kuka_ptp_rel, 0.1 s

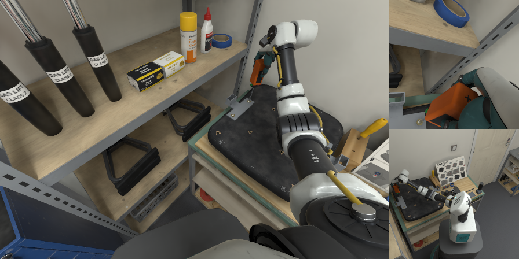R joints 51 38 70 32 -85 -3, 592 -526 274, 3 3 -100, 99 -17 3, 36, tips 14 19 124, 24 70 125, 7 71 126, -10 43 55, -22 42 51. Torso joints 381. Base. Head -20 50. Camera 73 -31 677, 59 -22 -78, -34 -94 0

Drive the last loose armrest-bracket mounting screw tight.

GRIP(20.9)
